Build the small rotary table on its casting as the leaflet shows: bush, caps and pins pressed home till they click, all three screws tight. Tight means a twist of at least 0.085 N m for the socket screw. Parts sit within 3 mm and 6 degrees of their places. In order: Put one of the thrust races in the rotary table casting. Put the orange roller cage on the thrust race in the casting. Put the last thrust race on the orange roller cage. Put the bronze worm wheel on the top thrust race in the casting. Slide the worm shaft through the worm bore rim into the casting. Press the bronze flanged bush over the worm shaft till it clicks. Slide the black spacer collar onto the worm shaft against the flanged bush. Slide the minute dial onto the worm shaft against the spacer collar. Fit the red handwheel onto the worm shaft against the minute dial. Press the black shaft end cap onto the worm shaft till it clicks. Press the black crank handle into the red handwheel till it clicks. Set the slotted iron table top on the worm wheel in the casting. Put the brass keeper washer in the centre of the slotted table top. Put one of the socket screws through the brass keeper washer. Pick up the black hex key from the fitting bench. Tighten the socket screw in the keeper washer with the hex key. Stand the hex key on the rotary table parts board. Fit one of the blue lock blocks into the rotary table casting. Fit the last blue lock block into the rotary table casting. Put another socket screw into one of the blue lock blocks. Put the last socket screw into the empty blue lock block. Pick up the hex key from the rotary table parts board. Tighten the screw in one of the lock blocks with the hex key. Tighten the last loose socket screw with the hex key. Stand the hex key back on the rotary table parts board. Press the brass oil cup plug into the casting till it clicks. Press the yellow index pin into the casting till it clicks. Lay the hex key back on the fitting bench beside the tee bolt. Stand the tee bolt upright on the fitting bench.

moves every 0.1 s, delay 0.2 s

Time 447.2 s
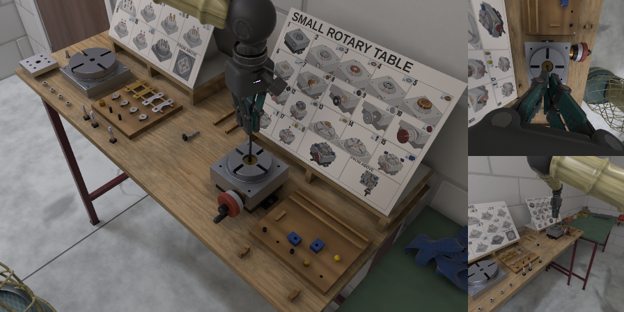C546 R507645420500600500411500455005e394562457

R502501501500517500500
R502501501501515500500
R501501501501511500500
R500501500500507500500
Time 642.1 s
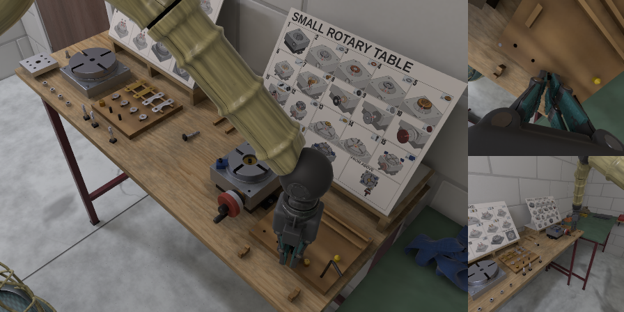C546 R528683366499600500594500466009e445543395

R499488502500496500500
R499484503500493500500
R498481504500491500500e491489501
R498480505500490500500e490492508
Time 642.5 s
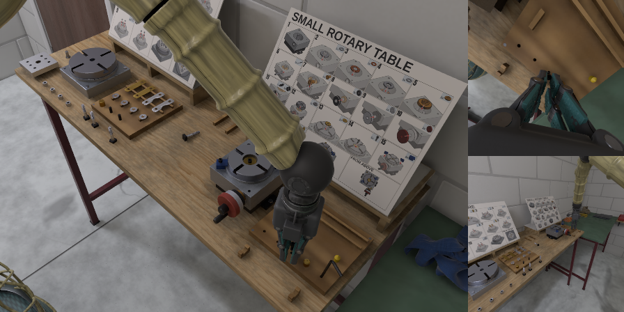C546 R528679366500600500595500469009e443541395

R498481507500488500500
R499482509500486500500e491490503
R499485510500485500500e492495507
R500488512500485500500e492499512
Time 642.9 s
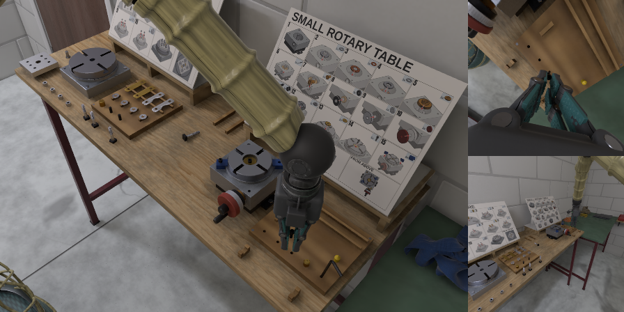C546 R527671368500600500599500484009e439536397

R500491513500485500500
R500492513500485500500
R500491514500484500500e494498508
R500491515500484500500e493502515
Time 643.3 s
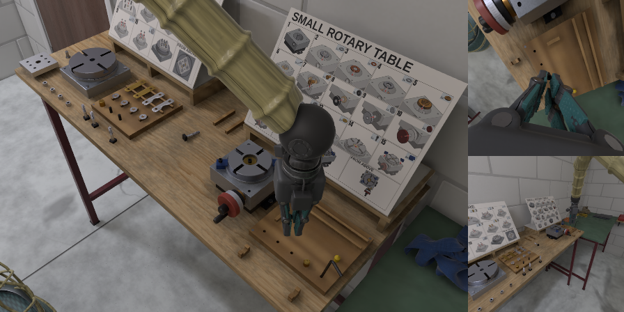C546 R527666373500600500600500507009e436534400

R500492516500485500500
R499492514500485500500
R500492512501485500500e495499507
R500492514501485500500e494503513
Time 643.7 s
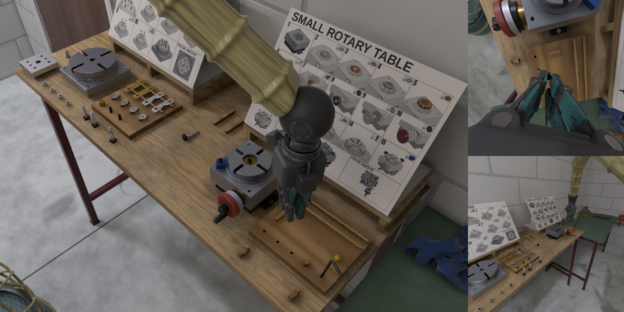C546 R528662380500600500595500530009e433534403

R501492516500484500500
R500491515499484500500
R500491513500485500500
R499493514501485500500
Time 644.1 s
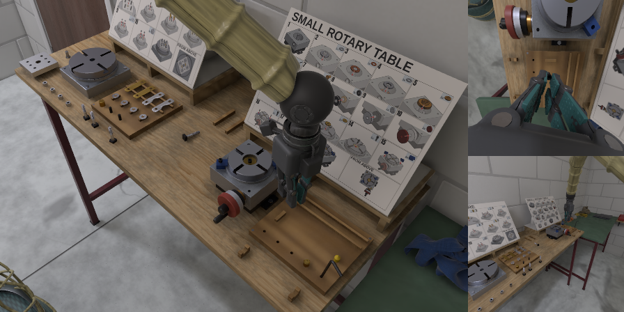C546 R528659386500600500586500552009e431533406

R498495515500485500500
R498497516500485500500
R497499516500484500500
R496501515500484500500
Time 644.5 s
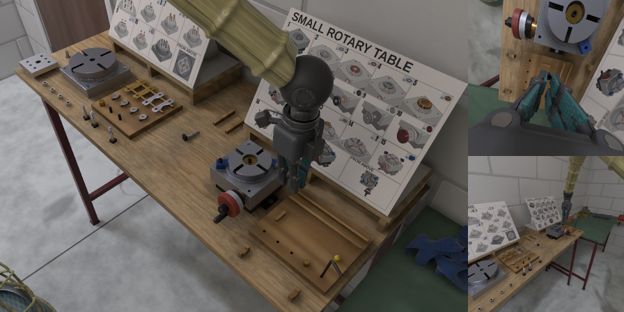C546 R528656392500600500571500570009e429531406

R495502516500485500500
R496502516500485500500
R495502517500485500500
R495502517501485500500
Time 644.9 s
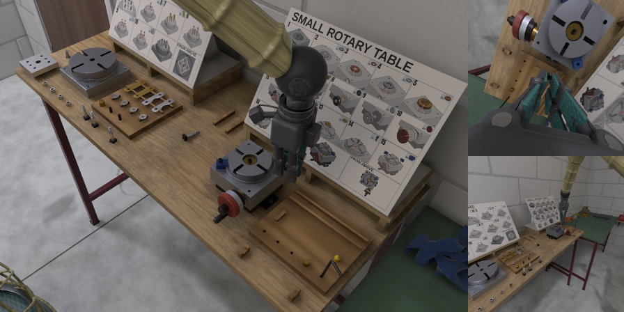C546 R526657398500600500553500585009e428530405

R495501517501484500500
R495501516500484500500
R495502516500485500500
R496502516500486500500
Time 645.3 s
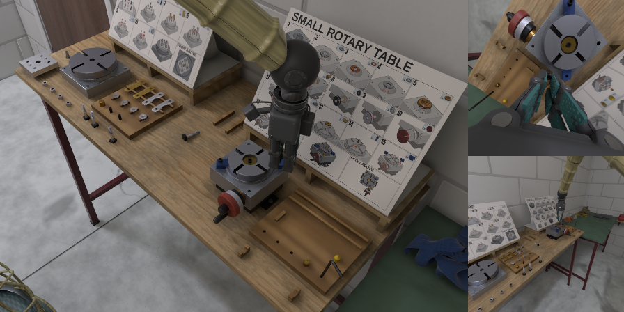C546 R524658406500600500531500595009e428529405

R497501514500488500500
R498501510500490500500e502497493
R498501507501494500500
R498500504501496500500e503497492
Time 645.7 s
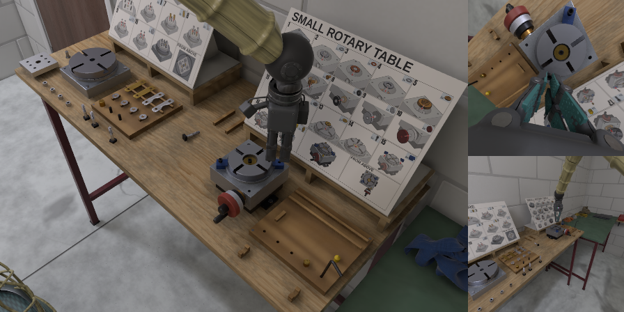C546 R523659412500600500510500599009e427528405

hold
R499500501
hold
hold
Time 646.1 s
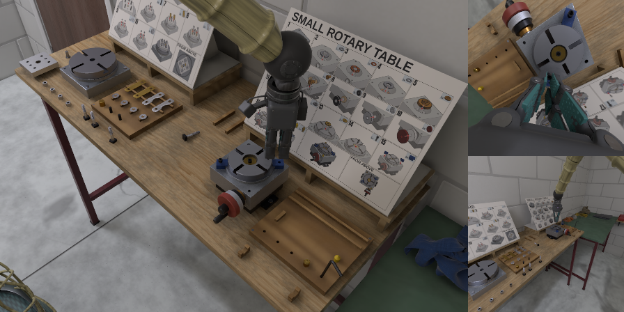C546 R522659414500600500503500600009e428527402

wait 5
R500499500
R501499501
R503500502499500500500
R505500502
R507500503
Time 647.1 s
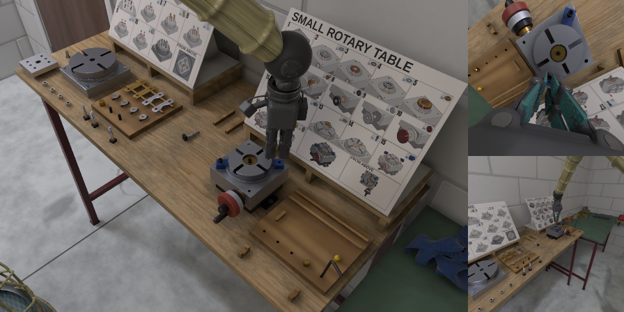C546 R523659415500600501503499600009e429527402

R508500503
R508500503
R508500503
R507502503
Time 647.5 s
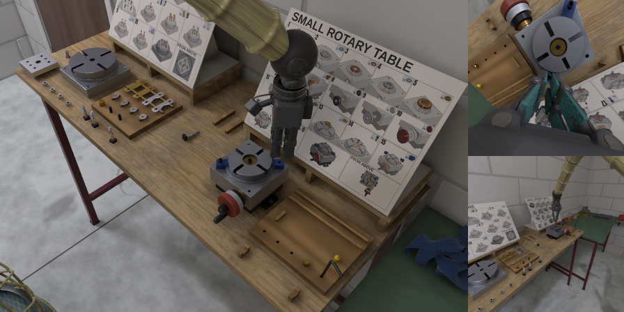C546 R526659416499600500503500600009e430530403

R505504502
R503504502
R501504501
R500504500
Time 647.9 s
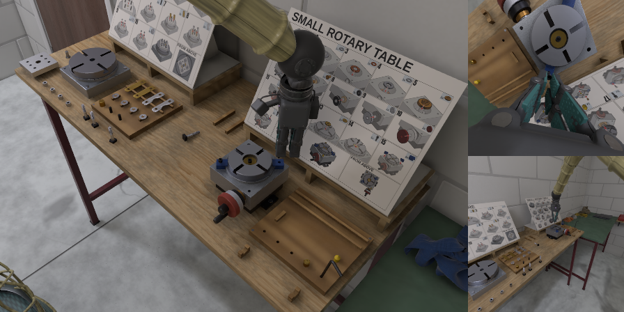C546 R529661417499600500503501600009e432533404

R499504500
R499504500
R499504500
hold
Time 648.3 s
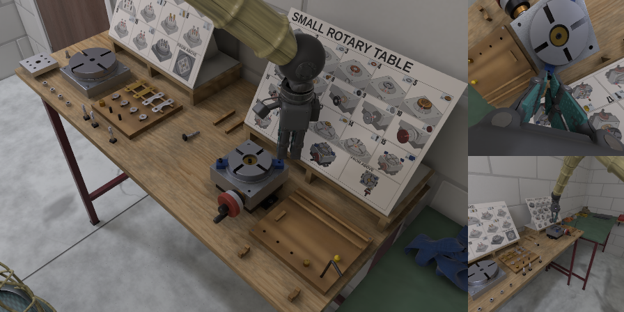C546 R529662417500600500503500600009e433534404

R499501500
hold
hold
R500499500
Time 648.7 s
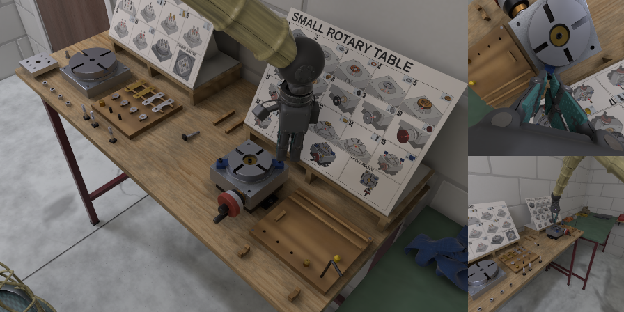C546 R529664417500600500503500600009e433534404

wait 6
R499500500
R499501501
hold
R500501500
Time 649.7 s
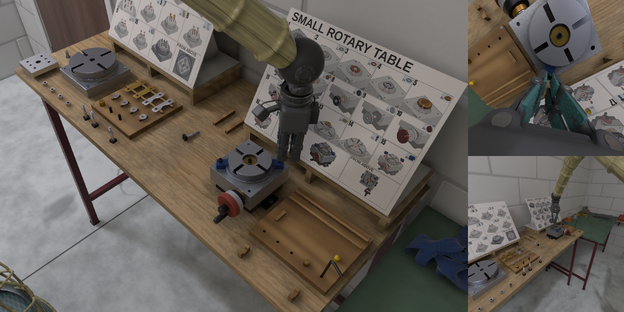C546 R529664417500600500503500600009e433535404

R500501500
R499501500
hold
R499500500
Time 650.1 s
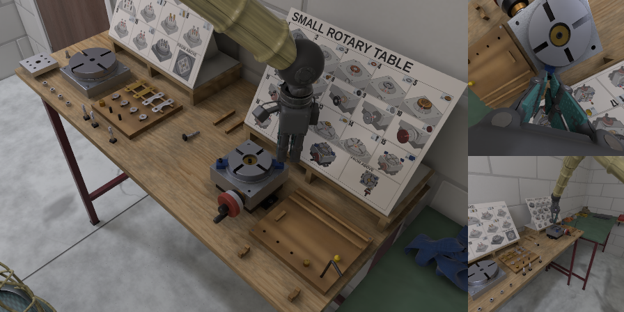C546 R529665417500600500503500600009e434535404

R500501500
hold
hold
R499500500
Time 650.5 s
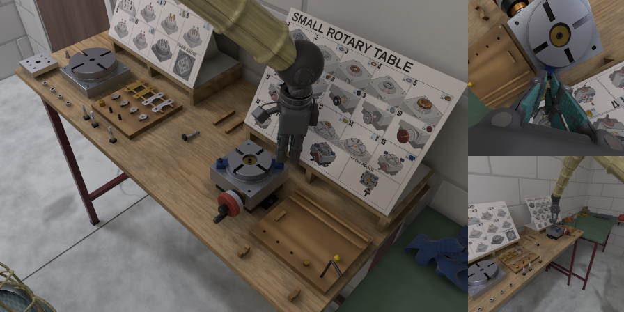C546 R529665417500600500503500600009e434535404

hold
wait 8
R499500501
R499501501
R500501500
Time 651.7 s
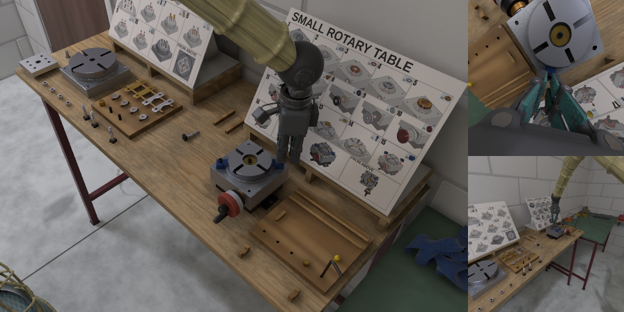C546 R529666417500600500503500600009e434535404

R500502500
R500502500
R499502500
R499501500
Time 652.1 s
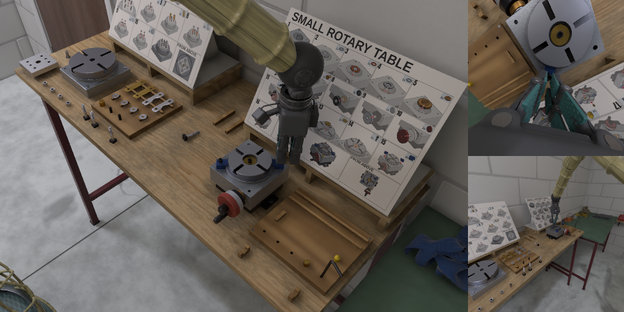C546 R529666417500600500503500600009e434536405

R499502500
hold
R500502501
hold
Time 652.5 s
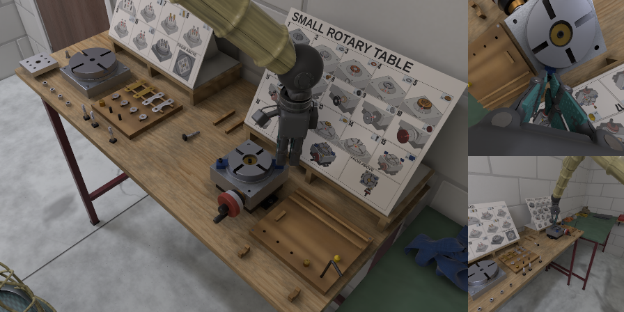C546 R529667417500600500503500600009e435536405

R500501501
hold
hold
hold
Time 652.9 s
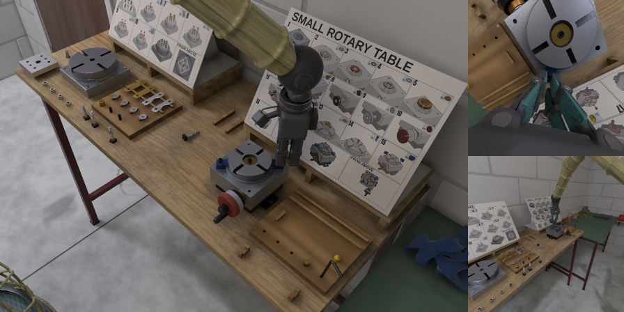C546 R529668417499600500503500600009e435537405

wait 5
R499500501
R499499501
hold
hold
hold
R500500501
hold
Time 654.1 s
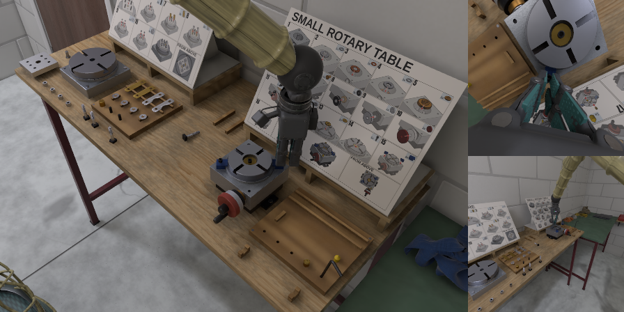C546 R529668417500600500503500600009e435537405

R500501501
hold
hold
hold
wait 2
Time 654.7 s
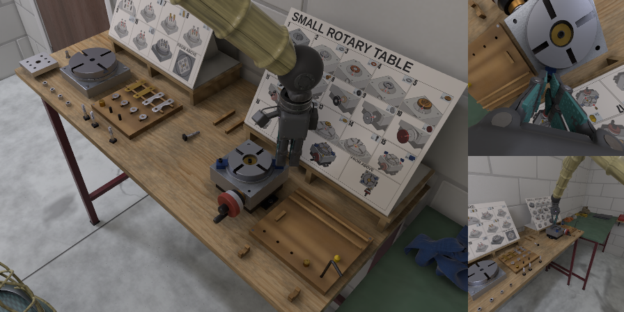C546 R529668417499600500503500600009e435537405

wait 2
R500501501500502500500
R500501501500504500500
R500501500500507500500
R500501500500510499500
R499501499500512499500
R499501499500513500500
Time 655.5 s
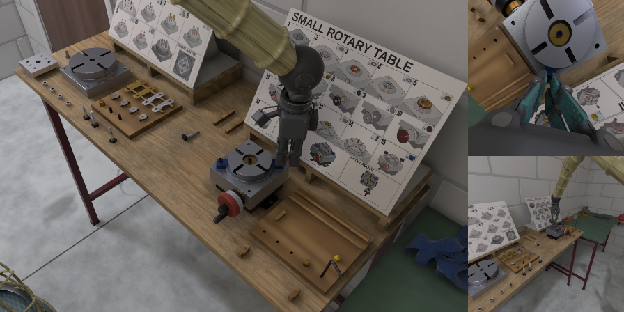C546 R529668417499600500509500600009e435537405

R499502499500513500500
R499501499500513500500
R499501499500513500500
R499501499499513500500
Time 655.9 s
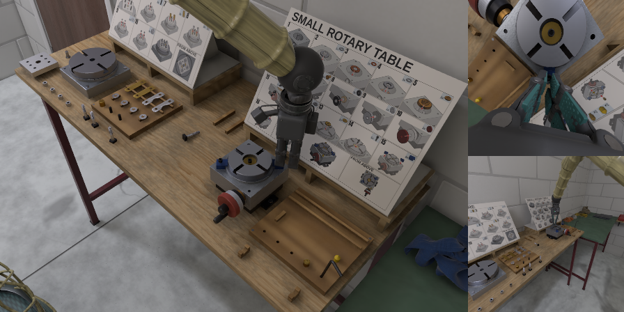C546 R529668416499600500527500596009e434538408

R499501499499512500500e498502505
R499501500500511500500
R499501500500509500500
R499501500500506499500
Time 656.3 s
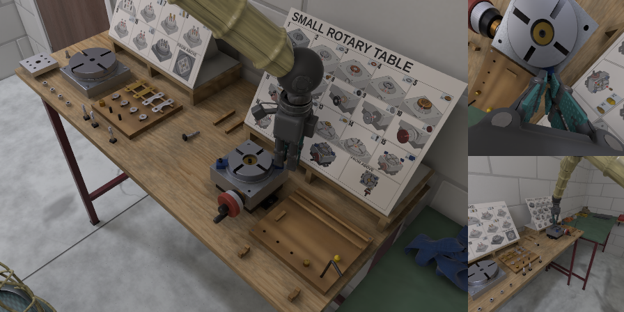C546 R529668415499600500545501589009e433539411

hold
R500501501500501500500
hold
hold
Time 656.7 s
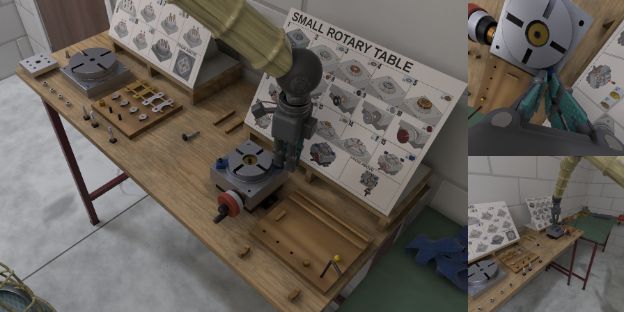C546 R529668415500600500553500585009e432539411

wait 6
R500500501
hold
hold
R500500501500500500514
R500500501500500500505
hold
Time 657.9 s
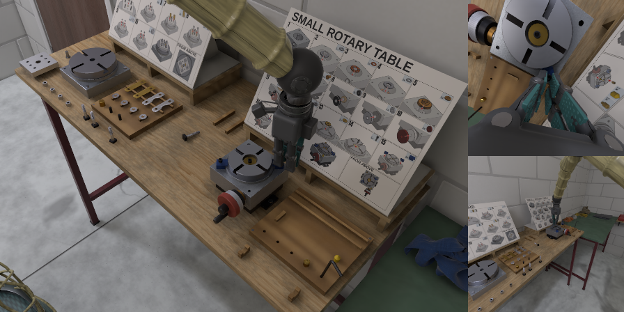C546 R529668415499600500553501585009e432539411

R499499501
R499499499
hold
hold
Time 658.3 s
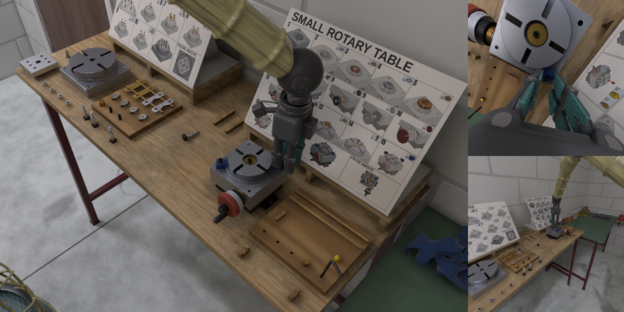C546 R529668415499600500553501585023e432539412

hold
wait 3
R499499502
hold
hold
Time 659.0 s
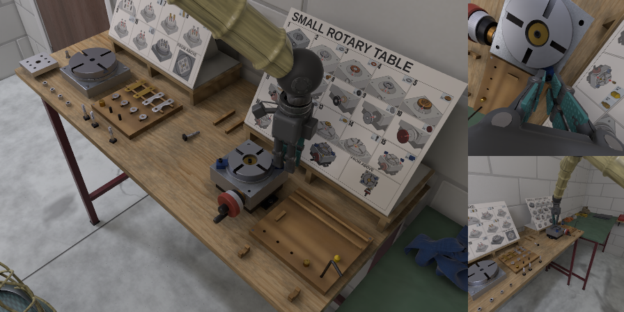C546 R529668415499600500553501585014e432539411

hold
hold
R500498500
R500496500
R500493500
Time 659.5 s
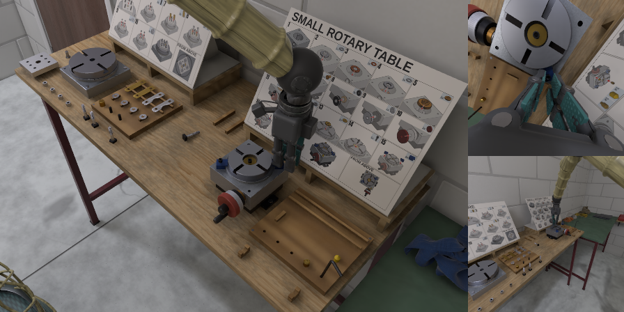C546 R529668415499600500553501585014e432539412

R499491500
R499488499
R500487497500501500510
R502487490500503500500
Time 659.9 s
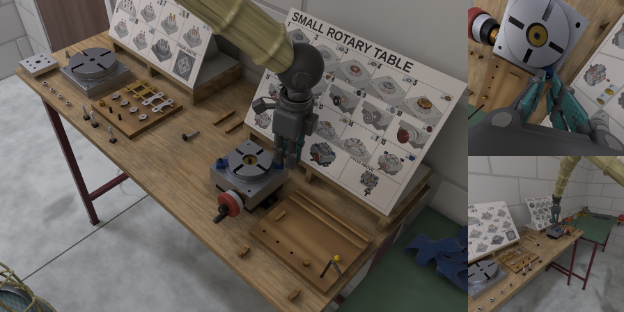C546 R529665415499600500553501585014e431538411

R505488481500506500500
R507490473500508500500
R508492468500509500500
R508493467500510500500
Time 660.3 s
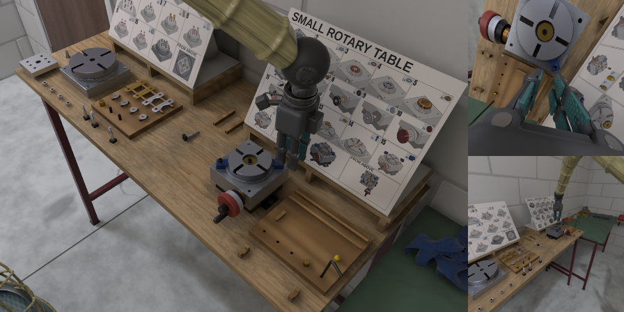C546 R530659409499600500558500581024e430535409

R509493467499510500500
R509494466499510500500
R508495465500510500500e507503492
R509496464501510500500e508507495
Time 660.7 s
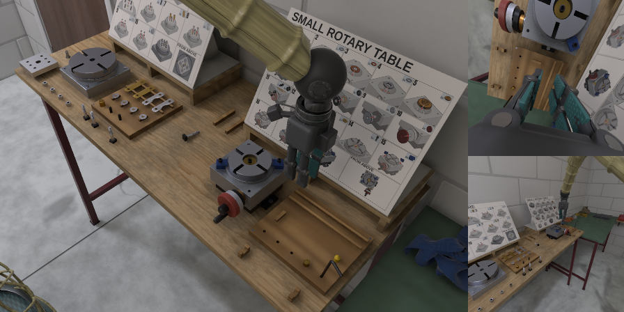C546 R534656395499600500570501572024e433534404

R509497465502509501500
R509499466502508502500
R509501467503508502500
R508502468503508502500
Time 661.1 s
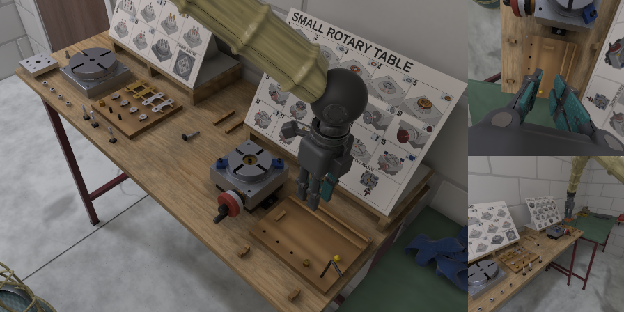C546 R538655379498600502579500561024e437536399

R508501467503508502500
R508501467503508502500
R509502466503508502500
R509502466503508502500
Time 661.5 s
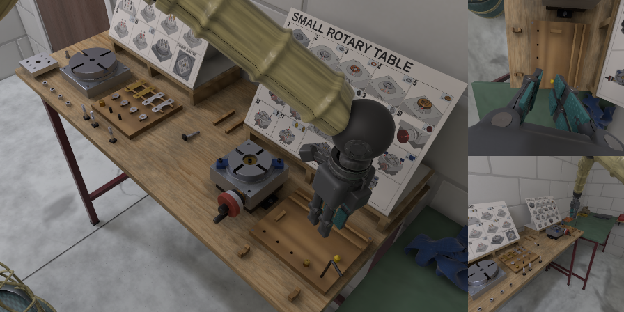C546 R542656365495600508586500551024e444538389

R508502468503507502500
R505505478503505501500
R502509487501503500500
R500510495500502500500
